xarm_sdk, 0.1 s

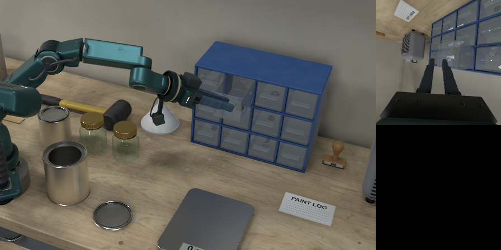R 529 -168 1112, 90 -4 -44, 5 100 0, 19. Camera 2 -1109 1782, 34 75 -57, 92 -39 4
arm.set_servo_cartesian([528.5, -168.0, 1111.6, -179.8, 63.9, 177.6])
arm.set_gripper_position(204)

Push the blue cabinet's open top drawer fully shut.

arm.set_servo_cartesian([565.9, -130.3, 1112.6, -179.9, 64.1, 177.5])
